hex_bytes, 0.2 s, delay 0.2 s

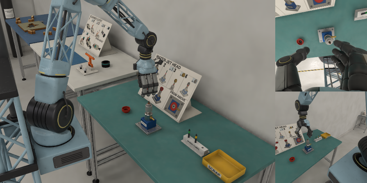R 38 700 1305, -1 100 0, 38 1 -93, 75, tips 0 -50 176, 30 48 178, 0 48 178, -30 48 178. Camera 1734, 0 48 88, 100 0 0

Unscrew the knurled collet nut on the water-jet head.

83886C8918187ECA4F818800800800800800800800800800800800800
